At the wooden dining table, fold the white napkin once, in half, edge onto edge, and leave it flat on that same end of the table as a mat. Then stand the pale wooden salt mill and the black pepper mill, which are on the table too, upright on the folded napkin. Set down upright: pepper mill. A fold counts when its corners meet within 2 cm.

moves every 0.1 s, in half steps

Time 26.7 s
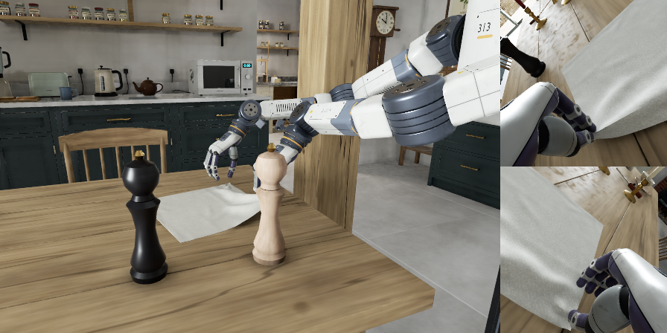C516 R479576510499600499415498448031t515524624i521570626m504570625r487570621l472571609e579521535 L511574455499600500589501546000t513458625i522450625m505449625r487453622l472451609e570512392

Ri500499500
Rt500501500
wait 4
R498504499
R498516499
R498526499
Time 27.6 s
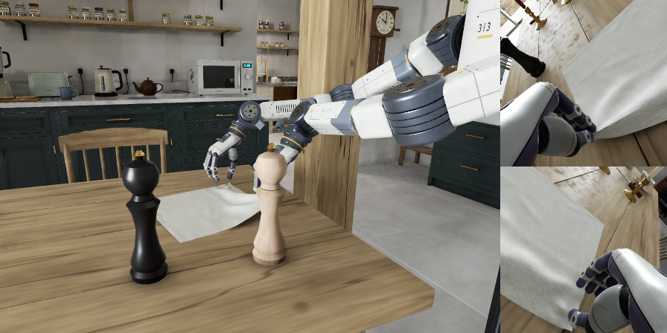C516 R479578510499600499415498448030t515524624i521570626m504570625r487570621l472571609e579521535 L511574455499600500589501546000t513458625i522450625m505449625r487453622l472451609e570512392

R500532500
R500528500
R501522498
R500516500
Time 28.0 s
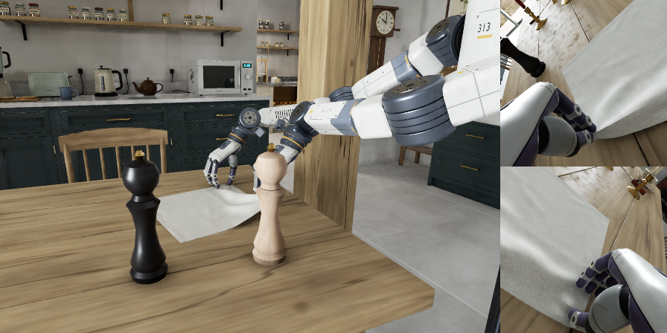C516 R479583510499600499415498448030t515524624i521570626m504570625r487570621l472571609e579523533 L511574455499600499589501546000t513458625i522451625m505449625r487453622l472451609e570512392

R500512500
R500512500
hold
hold
hold
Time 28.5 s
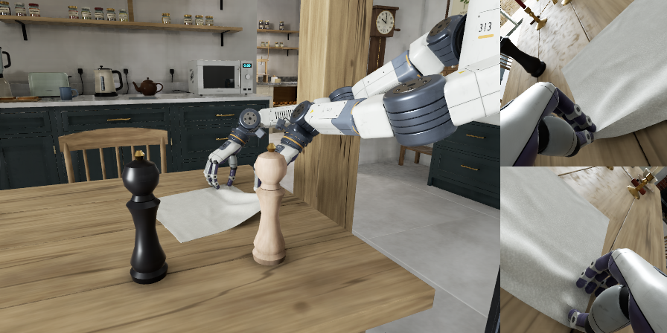C516 R479583510499600499415498448031t515524624i521570626m504570625r487570621l472571609e579523532 L511573454499600500589501546000t513458625i522451625m505449625r487453622l472451609e570512392

hold
R502512501
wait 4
Rt500501501
hold
hold
hold
Rt500507500i500494500m500495500r500495500l500495500
hold
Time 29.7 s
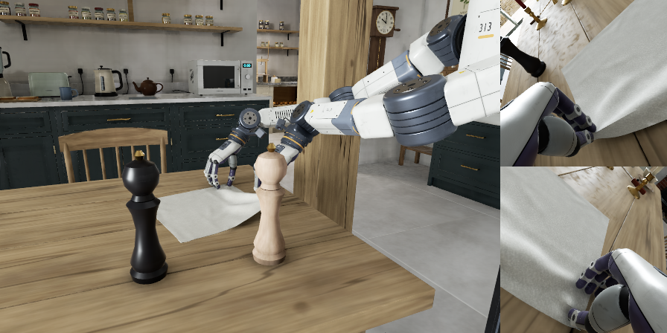C516 R479583510499600499415498448026t515525625i521566626m504567625r487567621l472569610e579523532 L512573454499600500589501546000t513458625i522451625m505449625r487453622l472451609e570512392

R500512500t500508499i500493499m500495500r500495500l500495500
R500512500500500500500t500509499i500493500m500495500r500495500l500494500
Rm500495500r500495500l500494500
Ri500495500m500495500r500495500l500494500
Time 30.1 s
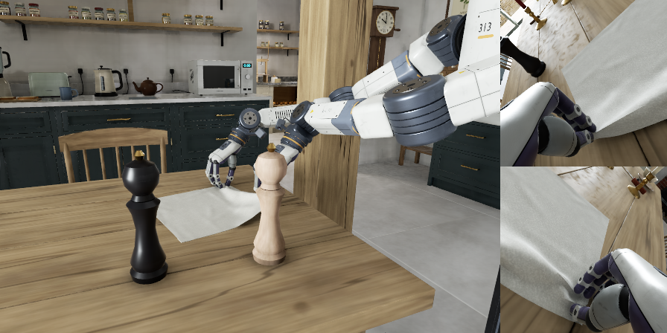C516 R479583510499600499414499448012t515532625i521559626m504561625r487561621l472561610e579523532 L511573454499600500589501546000t513458625i522451625m505449625r487453622l472451609e570512392

Rt500506500i500493500m500495500r500495500l500494500
Rt500506500i500494500m500495500r500495500l500494500
Rt500507499i500493499m500495500r500495500l500494500
Rt500509499i500493498m500494500r500495500l500494500
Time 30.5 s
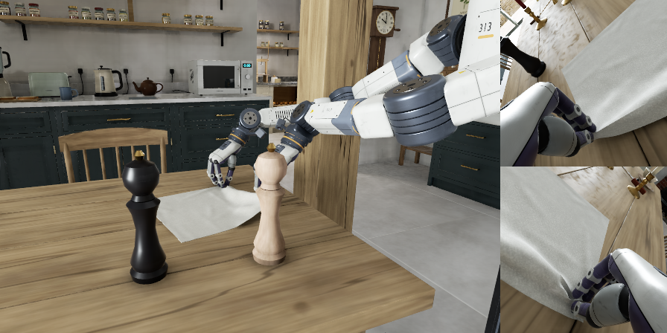C516 R479583510499600499414499448003t515535625i521552626m504555626r487555622l472555610e579523532 L511573454499600500589501546000t513458625i522451625m505449625r487453622l472451609e570512392

Rt500508499m500494500r500495500l501494500
Rt500507499m500494499r500495500
Rt500509499m500495499r500495500
Rt501514495i499495498m500497498
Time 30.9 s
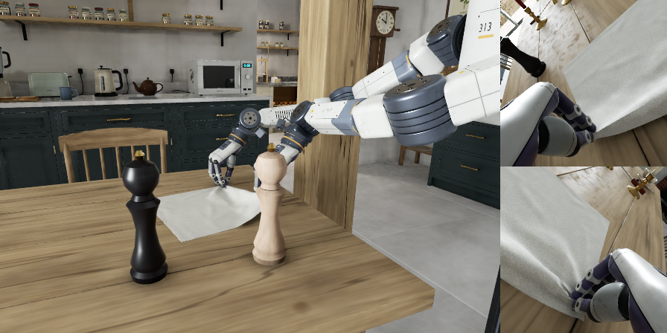C516 R479583510499600499414498448000t514539626i522550625m504549626r487549622l473549610e579523532 L511573454499600500589501546000t513458625i522451625m505449625r487453622l472451609e570512392

Rt503526489i498489495m501494496
Rt505535482i497483492m501491495
Rt504531484
hold
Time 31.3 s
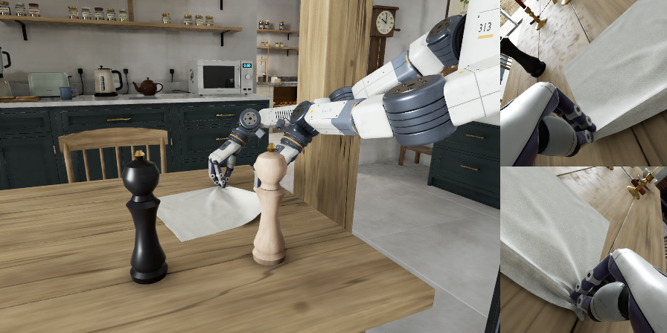C516 R479583510498600499415498448000t514546623i522548625m502550625r487547622l473549610e579523532 L511573454499600500589501546000t513458625i522451625m505449625r487453622l472451609e570512392

hold
hold
hold
R502510501
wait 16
R502500501
R502488501
R502472501
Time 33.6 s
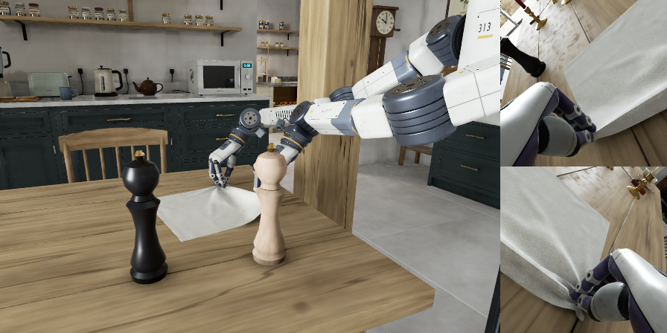C516 R479583510499600499415498448000t513546623i522549625m502550626r487547622l473549610e579523533 L511574455499600500589501546000t513458625i522451625m505449625r487453622l472451609e570512392

R500460500
R501460498
R501468498
R500482500
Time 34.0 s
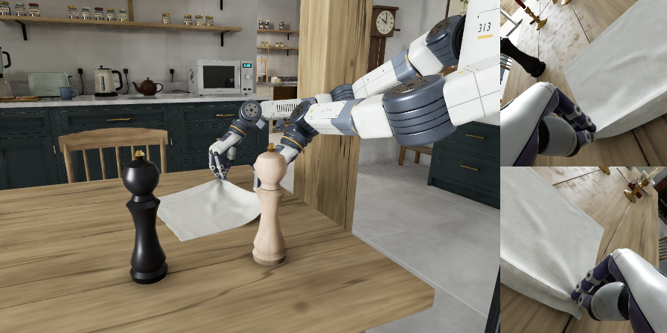C516 R479576510499600499415498448000t513548623i522549625m501551626r487547622l473549610e580521535 L511573455499600500589501546000t513458625i522451625m505449625r487453622l472451609e570512392

hold
hold
hold
hold
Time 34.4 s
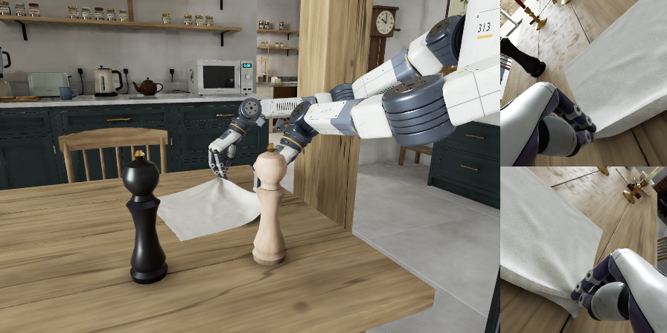C516 R479575510499600499414498448000t513549622i522549625m501551626r487547622l473549610e580520536 L511574455499600500589501546000t513458625i522451625m505449625r487453622l472451609e570512392

Rt505524487
R500500500
hold
hold
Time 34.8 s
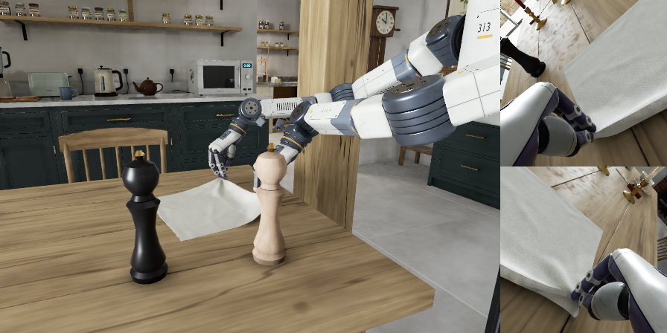C516 R479575510499600499415499448000t513550622i522548625m501551626r487547622l473549610e580520536 L511574455499600500589501546000t513458625i522451625m505449625r487453622l472451609e570512392

hold
Ri497485493
hold
hold
Ri498484492
hold
hold
hold
Ri498485493
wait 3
R504480501 L502482501500502500500
R510458503500504503500 L506460502502504501500
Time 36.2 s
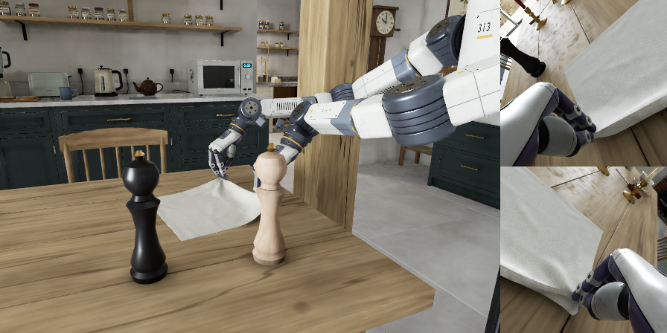C516 R479574510499600499415499448000t513551622i521548625m501551627r487547622l473549610e580520536 L511573455499600499589501545000t513458625i522451625m505449625r487453622l472451609e570511391

R517428507499506504500 L512430504502506501500e480468476
R523410509498508506500 L516412504502508501500
R525394510498508506500 L519396508502512501500
R527390510496510505500 L519390508502512501500e480450476
